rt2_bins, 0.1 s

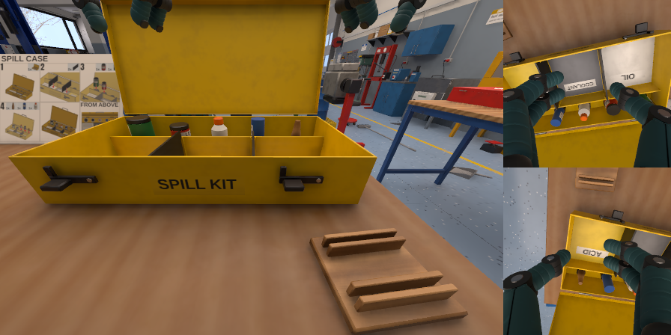R 449 -148 1122, 0 0 -100, -26 97 0, 40, tips 0 -29 146, 12 28 146, -12 28 146. L 451 149 1122, 0 -1 -100, 26 97 -1, 55, tips 0 37 145, 12 -36 146, -12 -35 146. Base. Head 0 30. Camera 198 0 1066, 87 0 -50, 0 -100 0

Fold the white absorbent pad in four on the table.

0 128 128 128 128 128 128 174 128 128 128 128 128 128 128 128 128 128 128 128 128 128 128 143 128 128 128 128 128 128 128 128 128 128 135 128 128 128
